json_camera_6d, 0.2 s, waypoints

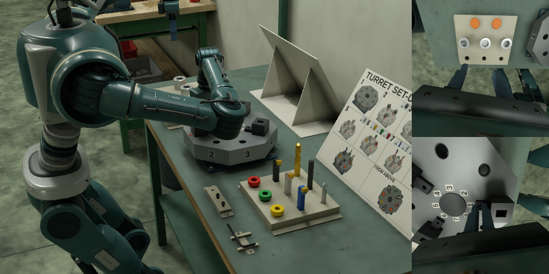R 14 -41 1538, 4 88 48, -85 28 -44, 9. L -113 -358 1765, 4 88 47, 12 47 -88, 54. Base. Camera 798, -4 -88 -47
{"right": {"position": [0.014, -0.041, 1.538], "rotation": [0.521, 0.390, -0.759, -0.853, 0.275, -0.444], "gripper": 0.009}, "left": {"position": [-0.113, -0.358, 1.765], "rotation": [0.991, -0.097, 0.087, 0.122, 0.466, -0.876], "gripper": 0.054}, "base": [0.000, 0.000, 0.000]}

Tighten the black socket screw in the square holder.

{"right": {"position": [0.015, -0.041, 1.538], "rotation": [0.515, 0.391, -0.763, -0.857, 0.272, -0.438], "gripper": 0.000}, "left": {"position": [-0.113, -0.357, 1.764], "rotation": [0.992, -0.095, 0.084, 0.119, 0.468, -0.876], "gripper": 0.054}, "base": [-0.001, 0.000, 0.000]}
